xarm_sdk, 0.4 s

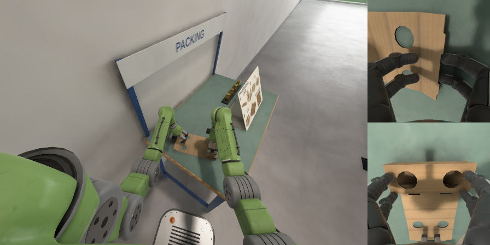R 538 -54 56, 0 -2 -100, -100 2 0, 112, tips 18 -64 146, 18 64 147, -18 65 146, -18 -65 146. L 540 158 9, -1 -27 -96, 3 96 -27, 30, tips 18 24 131, 18 -22 130, -18 -23 131, -18 24 131. Base. Head 14 50. Camera 103 20 747, 62 16 -77, 24 -97 0
right.set_servo_cartesian([537.5, -54.0, 55.5, 179.8, -1.3, -91.1])
right.set_gripper_position(756)
right.move_thumb(18.5, -63.7, 146.0)
right.move_index(18.4, 64.4, 146.6)
right.move_middle(-18.4, 64.8, 146.3)
right.move_ring(-18.4, -65.2, 145.9)
left.set_servo_cartesian([540.3, 158.0, 9.5, -164.1, 0.0, 178.4])
left.set_gripper_position(204)
left.move_thumb(18.4, 23.8, 130.8)
left.move_index(18.4, -22.4, 130.5)
left.move_middle(-18.4, -22.5, 130.5)
left.move_ring(-18.4, 24.0, 130.6)
base.move(0.0, 0.0, 0.0)
head.move(14.2, 50.3)

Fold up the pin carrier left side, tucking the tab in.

right.set_servo_cartesian([536.1, -54.8, 41.7, 179.9, -2.2, -91.6])
right.set_gripper_position(751)
right.move_thumb(18.5, -63.7, 147.0)
right.move_index(18.4, 64.4, 146.7)
right.move_middle(-18.4, 44.8, 149.3)
right.move_ring(-18.4, -60.1, 147.9)
left.set_servo_cartesian([541.2, 146.7, 12.6, -167.9, -0.2, 178.5])
left.set_gripper_position(190)
left.move_thumb(18.4, 21.7, 130.8)
left.move_index(18.4, -22.8, 130.6)
left.move_middle(-18.4, -22.9, 130.6)
left.move_ring(-18.4, 21.1, 130.6)
base.move(0.0, -0.1, 0.0)
